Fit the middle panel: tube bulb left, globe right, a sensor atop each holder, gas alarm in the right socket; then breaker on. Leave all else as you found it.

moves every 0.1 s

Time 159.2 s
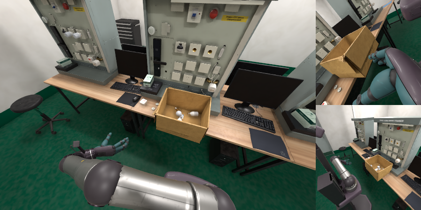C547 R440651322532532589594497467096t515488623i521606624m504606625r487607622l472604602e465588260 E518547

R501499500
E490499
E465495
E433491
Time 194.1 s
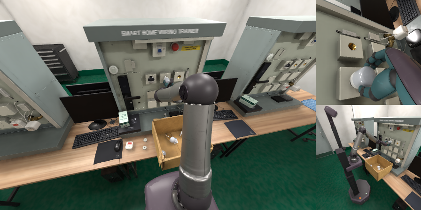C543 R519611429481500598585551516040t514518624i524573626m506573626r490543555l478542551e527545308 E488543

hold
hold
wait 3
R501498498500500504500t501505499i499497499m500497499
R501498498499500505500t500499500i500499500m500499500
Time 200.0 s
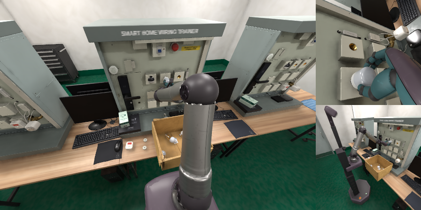C543 R519610429482499598585550516039t518519624i524572625m506574625r489543556l478542551e527546309 E488543

hold
Rt501509499i499496500m500493499
R500501498t501503500i500498500m500498500r500499500
R500501496t501499500i501501500m500501500
R502501488t501497500i500503500m500503500
R504501478t500495500i500505500m500505500
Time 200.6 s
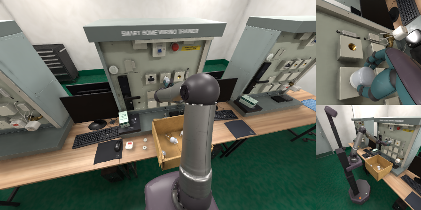C543 R520611427481500598585550516044t518517624i524576625m506577626r490542556l478542551e528545307 E488543

R508501468499499499500t498485500i499516500m500516499r500499504l501499504
R510504463498498498500t498495500i500507500m500505500l500499503
R511515464494494493500t498490500i500511500m500509500r500499507l501498506
R510526468490490488500t499496500i500504500m500503500r500499505l500499503
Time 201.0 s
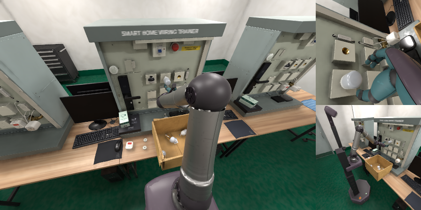C543 R522614415477505597587547518066t516506624i524588626m506587626r490541562l478540556e529541300 E488543

R510536472486487484500t499494500i500506500m500506500r500499505l500500503
R511540474484485482500t499496500m500504500r500500502l500500502
R510543475483484480500r500500502
R510543475483483480500t500498500i500502500m500502500
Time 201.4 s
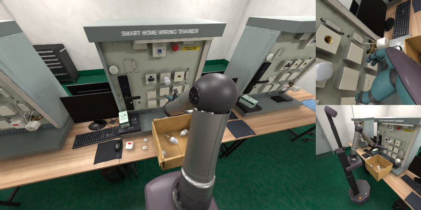C543 R525629406464530588591531527076t515501624i524592626m506592626r490540565l478540558e531540297 E488543

R510544475483483480500l501500501
R509544475483483480500t500498500i500502500m500502500
R509544475483484480500
R508543476483484480500t500498500i500502500m500502500l500500501
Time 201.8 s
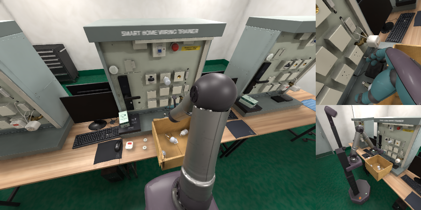C543 R528647396458557571590515541079t515499624i524594626m507594626r490540566l479540559e532541300 E488543

R508543476483484480500
R507544476483484481500t500499500i500502500m500502500
R507544477483485481500
R506546477484486482500t500499500
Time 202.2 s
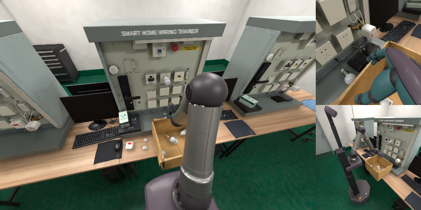C543 R530663387463579548583505556083t515498624i524596626m507596626r490540566l478539560e531544305 E488543

R506549477486487484500
R506552477489489487500
R506554478491491490500
R506556479493493492500
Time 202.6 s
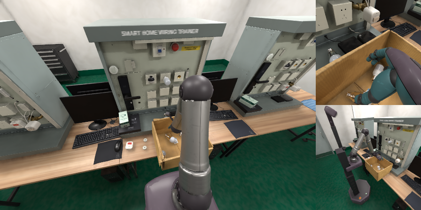C543 R532683379471590532575501566084t515497624i524596626m507596626r490540566l478539560e529551317 E488543

R505557480494494493500
R504556482495496494500
R503552486497497496500
R502548491498498498500
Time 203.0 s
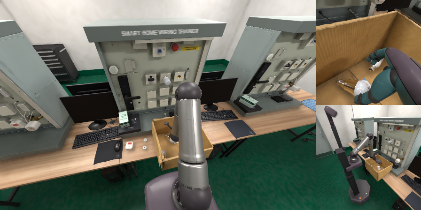C543 R534703373475594525571500570084t515497624i524596626m507596626r490540566l478539560e529566332 E488543

R502544495
R501539497
R501526498
hold
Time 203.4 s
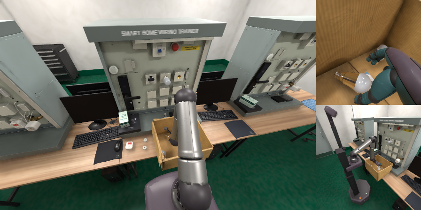C543 R534715372475594524571501570084t515497624i524596626m507596626r490540566l478539560e531580341 E488543

hold
R500500499
hold
R500501500
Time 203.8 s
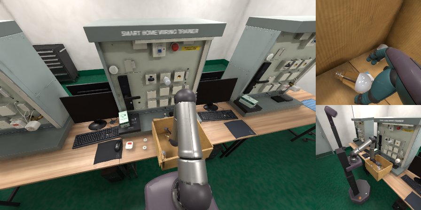C543 R534716372475594524571501570084t515497624i524596626m507596626r490540566l478539560e531581342 E488543

R501509500500500499500
R501518500
R501525500
R500526499
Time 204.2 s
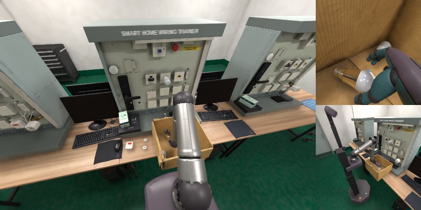C543 R534722372476594524571500570084t515497624i524596626m507596626r490540566l478539560e530586344 E488543

R500522499
R500518499t500505500i500496500m500496500
R501512499
R501508499500500499500t500511500i500491500m500491500
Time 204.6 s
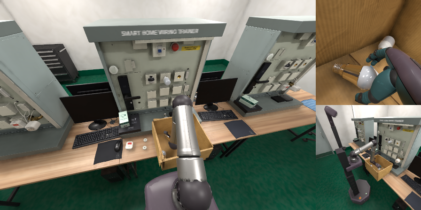C543 R534729372476594524571500570076t515502624i524592626m507593626r490540566l478539560e531594347 E488543

R501504499t500512500i500489500m500489500
R500502500t500512500i500489500m500488500
Rt500511500i500489500m500488500
Rt500499500i499500500m500499500
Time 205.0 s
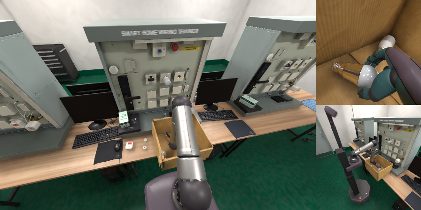C543 R534729372477594524571499570051t515514625i524579626m507580626r490540566l478539560e530595348 E488543

R500500499t500506500i499498500m500497499r500500499l501500499
Rt501515498i499495499m500494498r500500497l500500497
Rt501523496i499489498m499489497l501500497
Rt501520496m499489497r500500497
Rt501521496i499488498m500487497r500500497l501501498
Rl500500498
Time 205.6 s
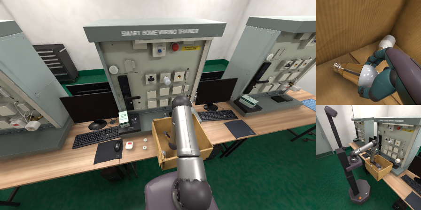C543 R534730372477594524571499570048t515516624i523579625m506579625r490540562l479540556e530595348 E488543

R500500500r500500497l500500498
Rt502522496r500500497l500500498
hold
Rr500501497l500501498
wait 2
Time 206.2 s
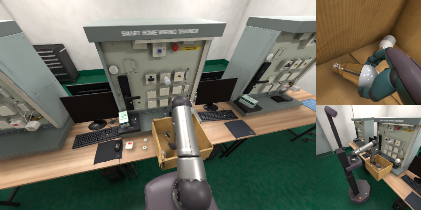C543 R534730373477594524571499570048t515516624i523578625m507579625r490541557l478541552e530595348 E488543

R501495499r500501499l500501499
R501489499
R501476499
R500463500r500501499l500500499
